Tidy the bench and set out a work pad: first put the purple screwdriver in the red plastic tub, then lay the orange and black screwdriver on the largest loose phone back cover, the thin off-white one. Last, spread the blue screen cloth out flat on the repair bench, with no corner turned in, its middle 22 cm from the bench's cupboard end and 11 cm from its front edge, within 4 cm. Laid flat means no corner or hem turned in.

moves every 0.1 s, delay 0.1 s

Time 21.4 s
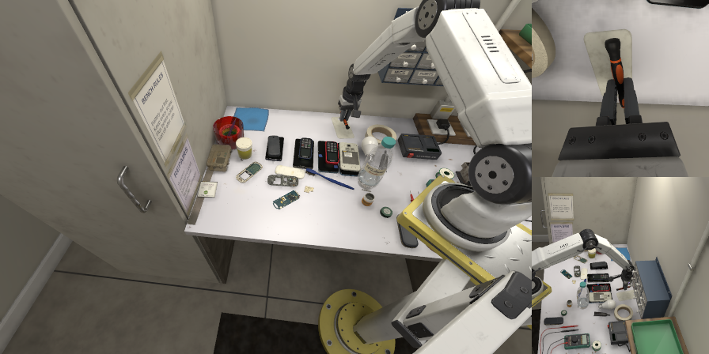C552 R580657442500600501400500494009

hold
hold
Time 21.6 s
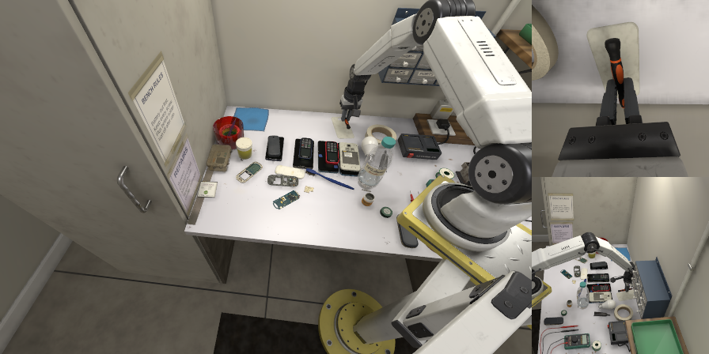C552 R581658443500600500400500497009

hold
hold
R500507500
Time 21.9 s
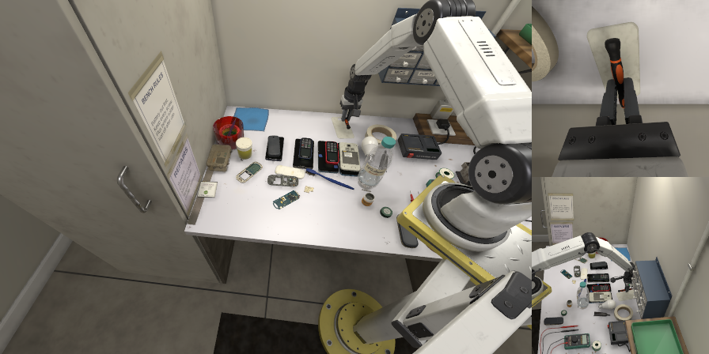C552 R581658443500600500400500497009

R500515501
R500520500
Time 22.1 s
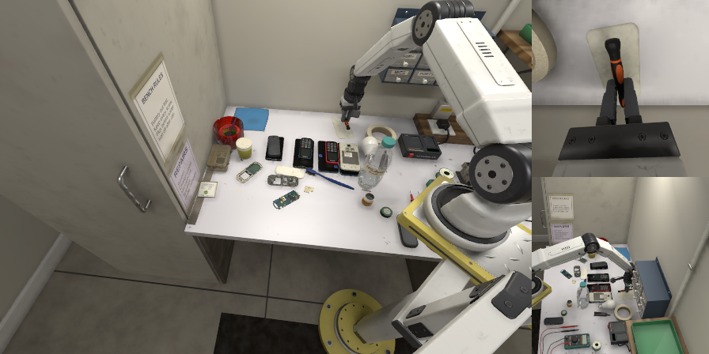C552 R581661443500600500400500497009

R500520500
R500517500
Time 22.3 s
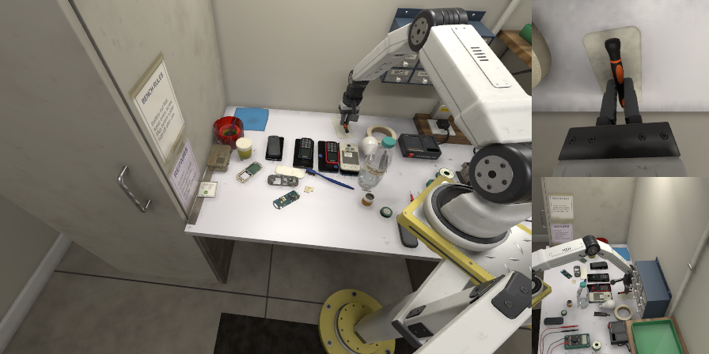C552 R581666443500600500400500497009

R500512500
R500507500
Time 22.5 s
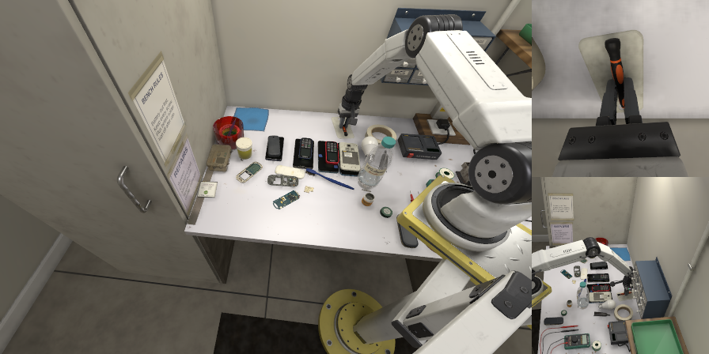C552 R581668443500600500400500497009

R500504500500500500517
hold
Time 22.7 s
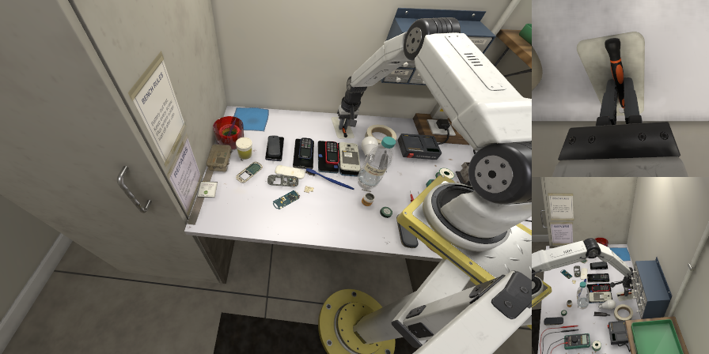C552 R581669443500600500400500497015

hold
hold
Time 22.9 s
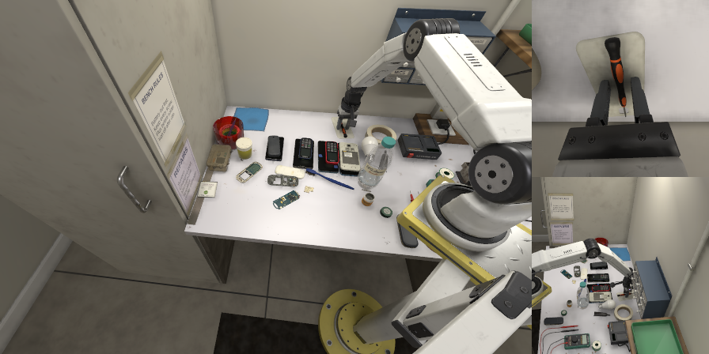C552 R581669443500600500400500497026

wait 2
R500490500
R499479500501499500500
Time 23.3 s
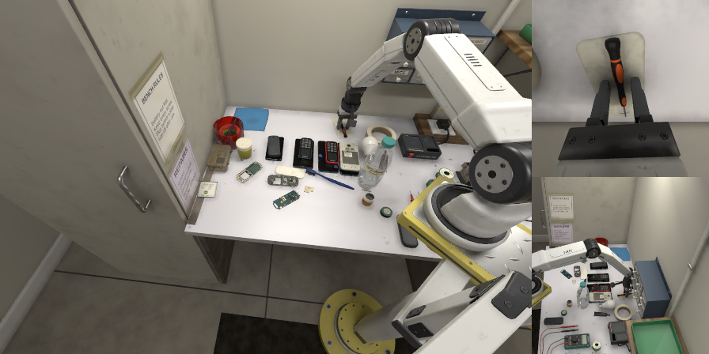C552 R581668443500600500400500497026

R493470501502494500500
R486467501503488500500
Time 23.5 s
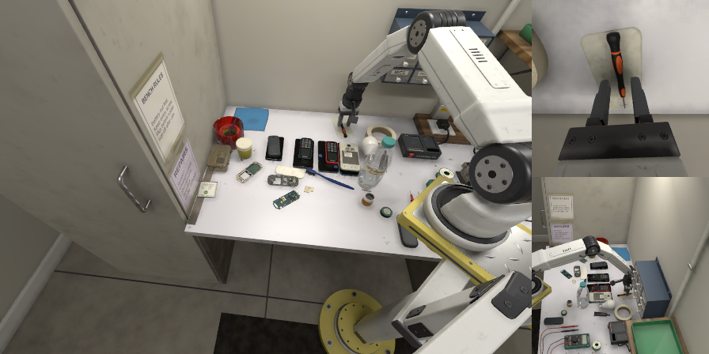C552 R580662443500600501400500494026

R477474501503481500500
R470484500502475500500
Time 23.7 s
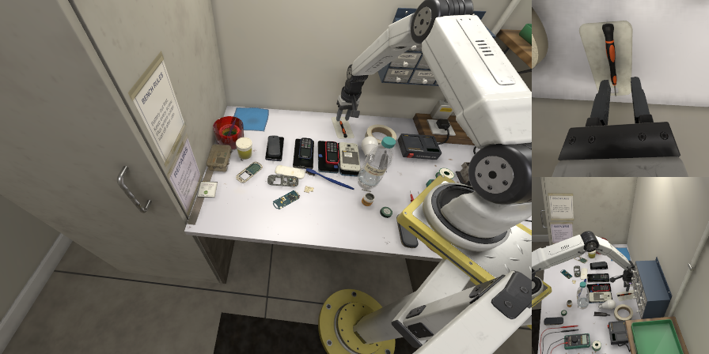C552 R575655444499600504402500480026

R466493500502471500500
R464496501503469500500
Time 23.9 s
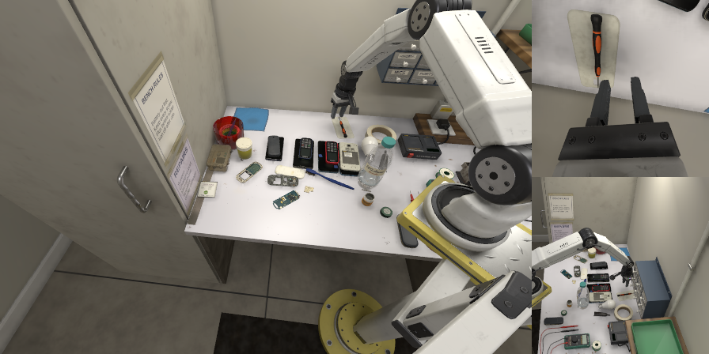C552 R568653443498600505408501460026

R464498501503469500500
R463498501503469499500
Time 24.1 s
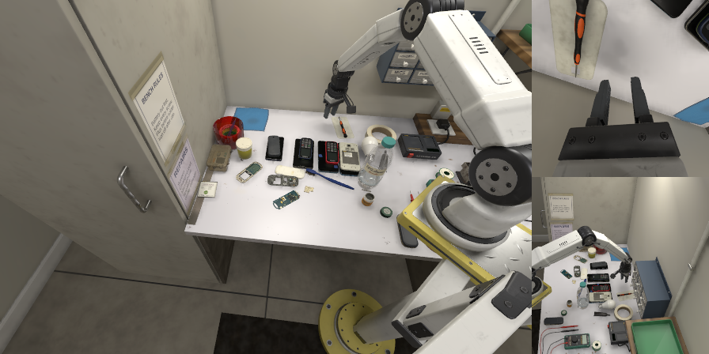C552 R560653444497600507420502440026

R463498501503469499500
R463498501504469499500
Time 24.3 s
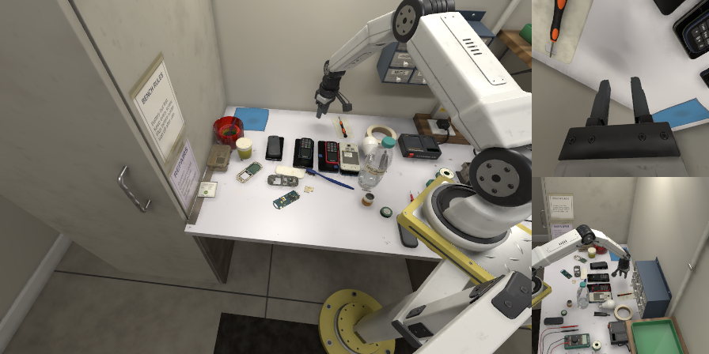C552 R552653444496600508436504423026

R463499501504469499500
R463499501505469499500
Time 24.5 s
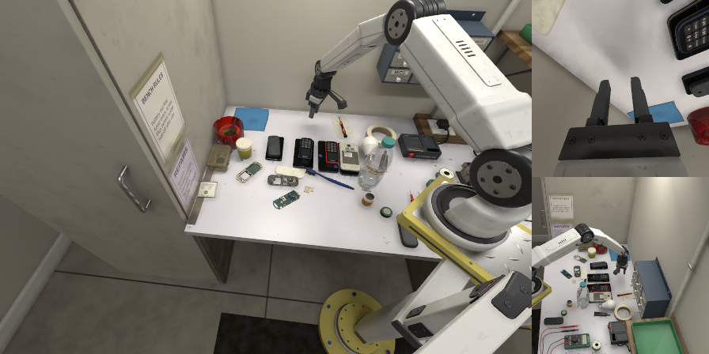C552 R544652444495599510456507411026

R462499501505469499500
R461500502505469499500
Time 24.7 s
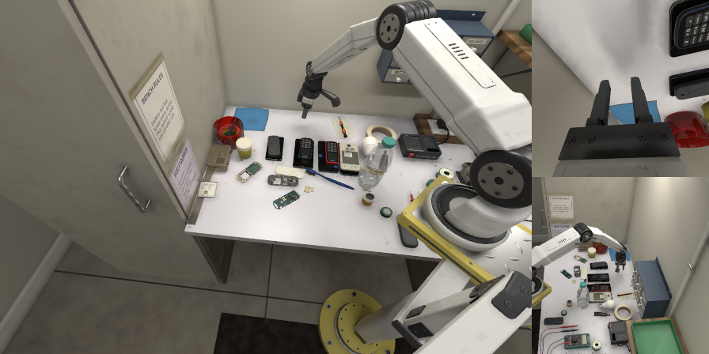C552 R536652444493599513477511403026

R459503501506469499500
R458505501507470499500
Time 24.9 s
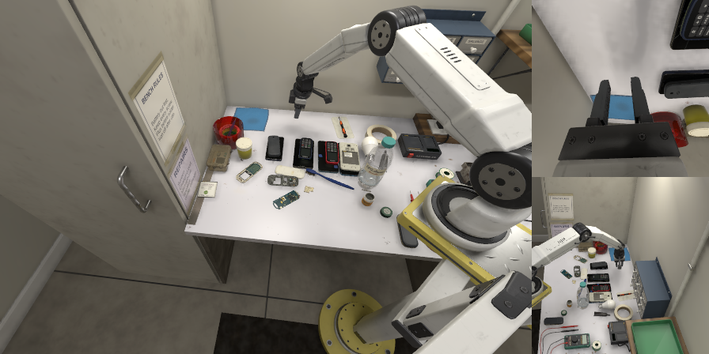C552 R527652445491598515500515401026

R456508501507470499500
R455510501508470499503
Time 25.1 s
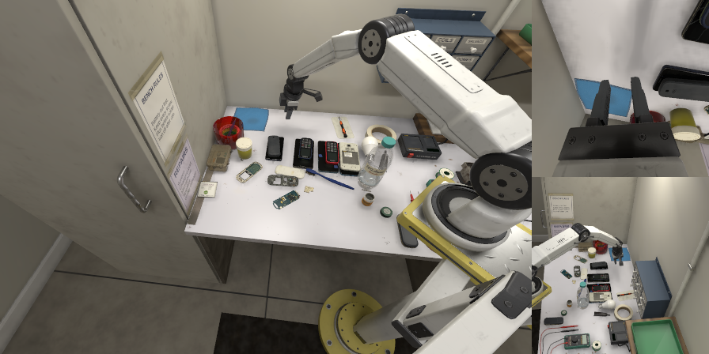C552 R517654445488598518522520405026

R454513501508471499500
R456514501509474500500
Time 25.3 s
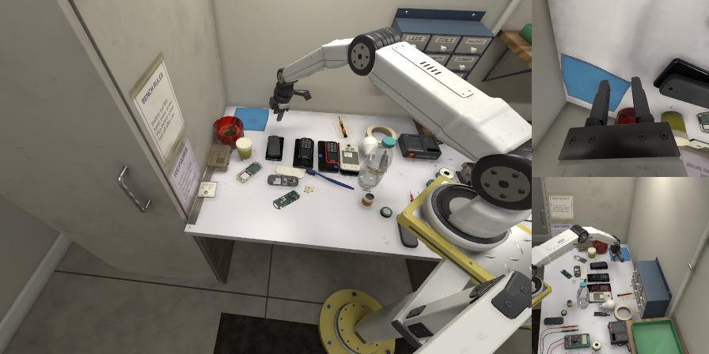C552 R508657445485597521543525413029

R465513501508481501500
R476509501506487501500
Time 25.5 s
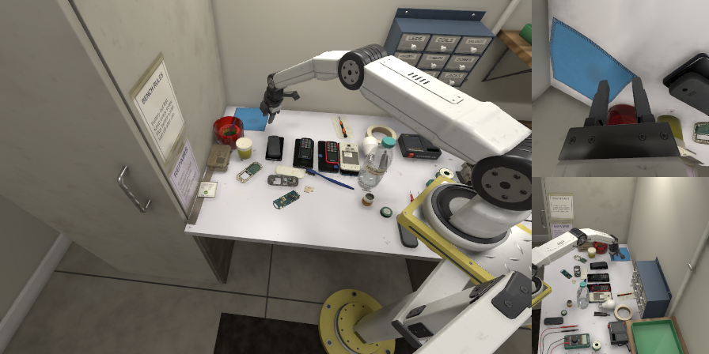C552 R499660445481595524555531422029

R488505501503493500500
hold
